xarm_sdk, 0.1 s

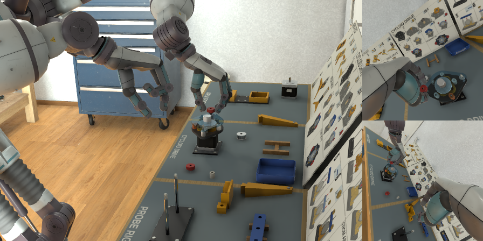R 618 -333 254, 32 -7 -95, 73 66 20, 10, tips 21 36 153, 24 79 155, 9 55 93. L 682 57 115, -1 1 -100, -99 -17 1, 26, tips 21 -35 153, 34 -81 154, 8 -81 154. Base. Camera 950 -1467 691, -21 90 -37, 98 22 -4
right.set_servo_cartesian([618.3, -333.1, 253.9, 168.2, 15.0, 128.8])
right.set_gripper_position(75)
right.move_thumb(21.3, 36.2, 153.2)
right.move_index(23.6, 79.4, 154.7)
right.move_middle(8.6, 54.6, 93.3)
left.set_servo_cartesian([682.2, 56.8, 115.0, 179.4, 0.9, -80.3])
left.set_gripper_position(182)
left.move_thumb(21.2, -34.7, 153.0)
left.move_index(33.6, -80.7, 154.4)
left.move_middle(8.4, -80.6, 153.8)
base.move(0.0, 0.0, 0.0)

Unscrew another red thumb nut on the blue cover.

right.set_servo_cartesian([618.2, -333.1, 254.2, 168.3, 15.0, 128.8])
right.move_thumb(21.5, 36.2, 153.5)
right.move_index(23.6, 79.8, 154.8)
right.move_middle(8.6, 54.6, 93.0)
left.set_servo_cartesian([681.5, 56.9, 115.4, 179.8, -0.4, -105.1])
left.set_gripper_position(186)
left.move_thumb(21.3, -34.5, 153.5)
left.move_index(33.6, -80.5, 154.2)
left.move_middle(9.4, -81.3, 154.8)
